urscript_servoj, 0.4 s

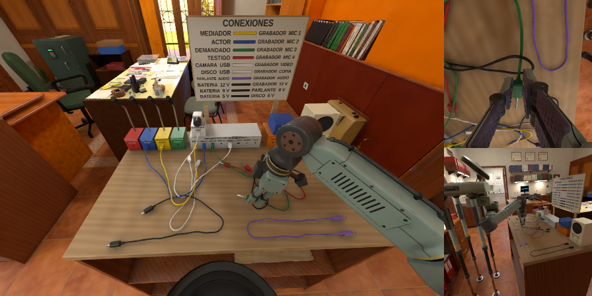R joints 96 90 -66 136 114 -96 -34, 509 -105 75, 5 20 -98, -98 21 -1, 14. Torso joints 620. Base. Head 0 41. Camera 240 0 508, 75 0 -66, 0 -100 0
servoj([1.6715, 1.5773, -1.1553, 2.3690, 1.9955, -1.6775, -0.5917])
rq_move(225)
set_torso([0.620])
set_base([0.000, 0.000, 0.0000])
set_head([0.0009, 0.7192])

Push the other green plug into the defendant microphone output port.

servoj([1.6318, 1.6906, -1.0221, 2.3005, 2.1441, -1.6975, -0.4646])
rq_move(235)
set_torso([0.619])
